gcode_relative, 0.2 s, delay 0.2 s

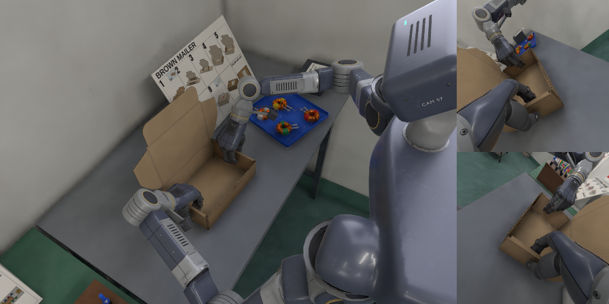R 481 -164 43, 1 -5 -100, 13 99 -5, 3, tips 17 39 124, 24 57 124, 9 57 123, -10 44 55, -23 41 51. L 498 74 44, -1 -11 -99, 8 99 -11, 14, tips 15 -34 123, 23 -62 125, 6 -63 125, -10 -42 58, -21 -39 54. Base. Camera 105 477 922, 35 -56 -75, -88 -47 -6

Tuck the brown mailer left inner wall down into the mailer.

T1 G91 G1 X0.0 Y0.0 Z0.0 A0.0 B0.0 C0.0 S0.0
T2 G91 G1 X-0.5 Y1.8 Z1.7 A-7.2 B0.6 C0.3 S0.6
T2 M100 (thumb) -0.3 0.9 1.3
T2 M100 (little) -0.5 -1.0 -1.0
